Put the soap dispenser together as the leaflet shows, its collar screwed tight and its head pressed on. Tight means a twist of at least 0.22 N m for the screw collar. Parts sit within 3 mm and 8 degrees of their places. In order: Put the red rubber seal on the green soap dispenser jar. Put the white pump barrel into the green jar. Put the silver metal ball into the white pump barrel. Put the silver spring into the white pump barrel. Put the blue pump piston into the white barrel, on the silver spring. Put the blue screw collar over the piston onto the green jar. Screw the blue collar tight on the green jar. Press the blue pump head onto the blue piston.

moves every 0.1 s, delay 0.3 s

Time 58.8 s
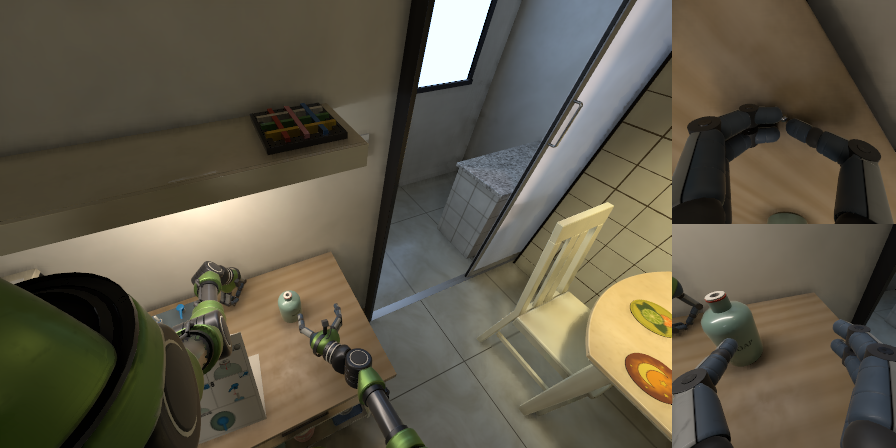C545 R490716361478531592597500524105t500438646i512561647m488561647e552658244 L406743390498600494538506592000t500509629i512491631m488491630e435645308

Lt500501500m500499500
Lt500499500i500503499m500499500
hold
hold
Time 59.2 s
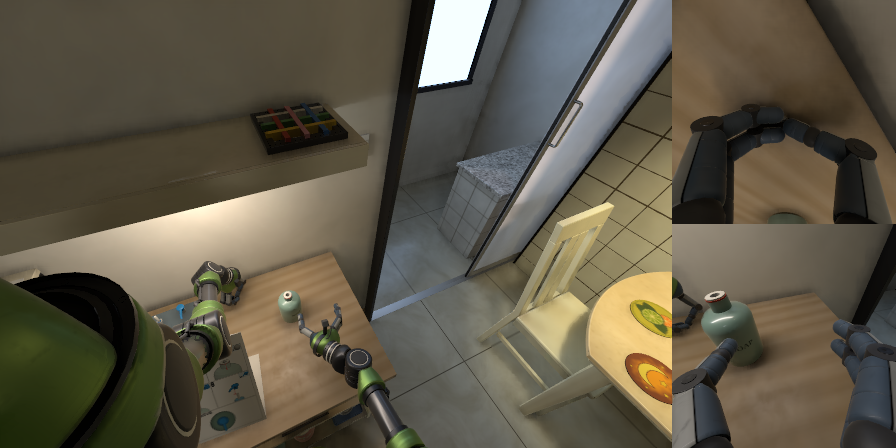C545 R490716361478531593597500524105t500438646i512561647m488561647e552658244 L406743390498600494538507592000t500508629i512491631m488494630e435645308

L501499498
L501498498
L500497498
L500496498
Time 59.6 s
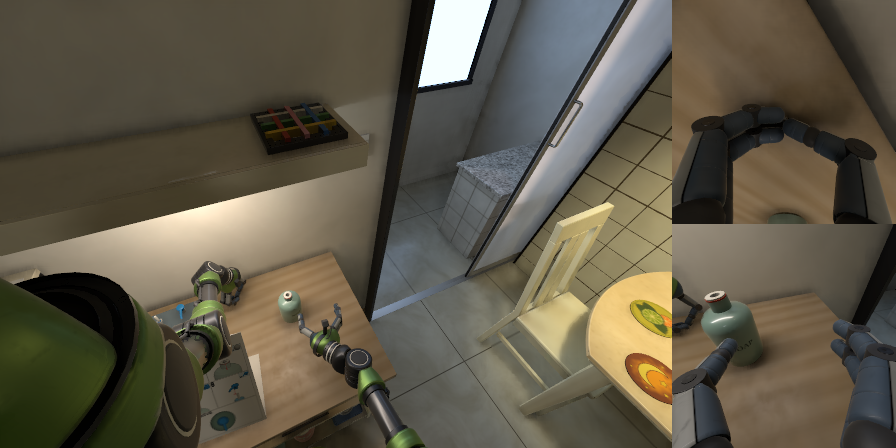C545 R490716361478531593597500524105t500438646i512561647m488561647e552658244 L406743390498600494538507592000t500508629i512492631m488493630e435645308

L500494499
L501492499
L501490499
L501489499
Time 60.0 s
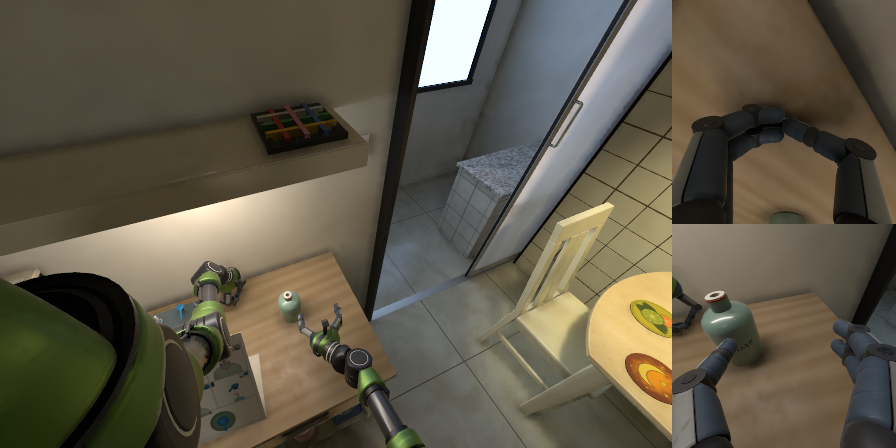C545 R490716360478531592597500524105t500438646i512561647m488561647e552658244 L406743389498600494538507592000t500508629i512492631m488493630e435645308

L501491499
hold
hold
hold
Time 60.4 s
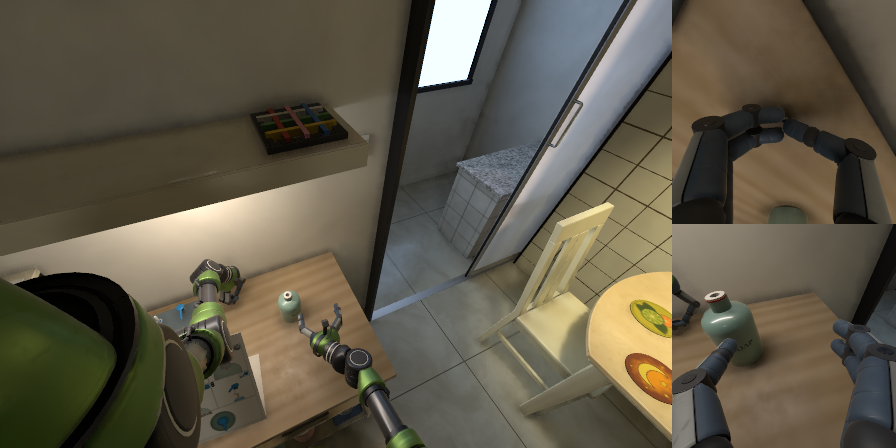C545 R490716360478531593597500524105t500438646i512561647m488561647e552658244 L406740390498600494538507592000t500508629i512492631m488493630e436646306

hold
L501489498500501500500
L503478498500503500500
L506465497500505500500
L509457496500507500500
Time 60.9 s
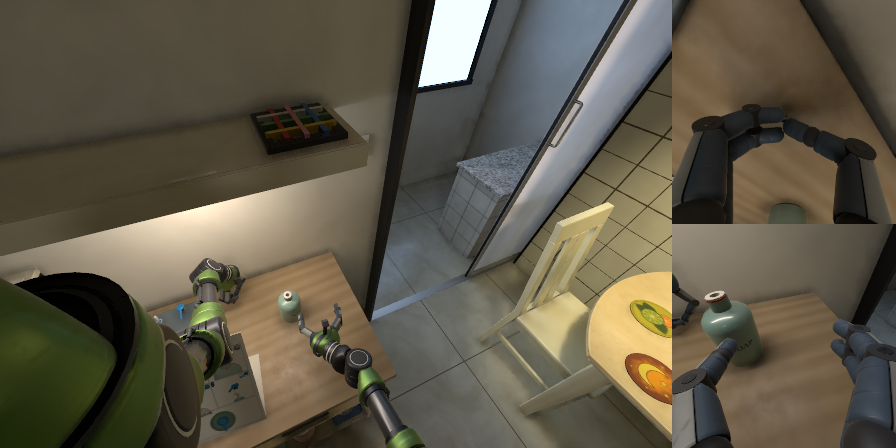C545 R490716360478531592597500524105t500438646i512561647m488561647e552658244 L406739390498600494538507592000t500508629i512492631m488493630e436647306

L514450494500508500500
L519448492500509500500
L525448490499509500500
L531451488499510500500
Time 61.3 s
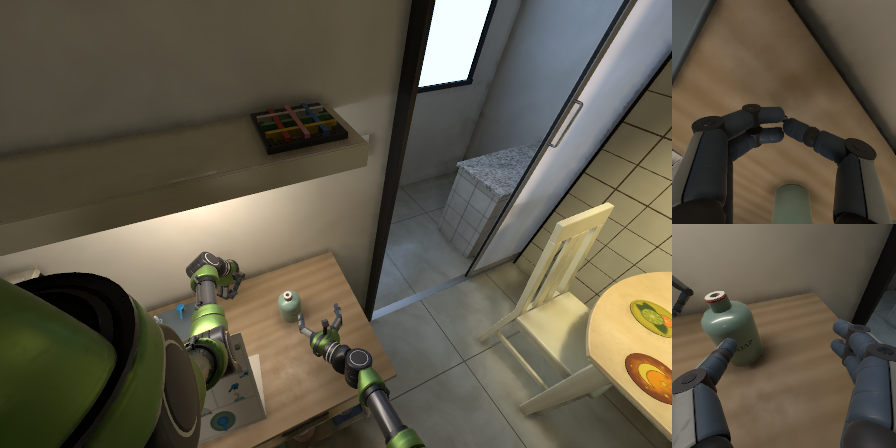C545 R490716360478531593597500524105t500438646i512561647m488561647e552658244 L408727389497600494544506590000t500508629i512492631m488493630e439650300

L537456486499510500500
L542461486500510500500
L547469485500510500500
L551477485500510500500
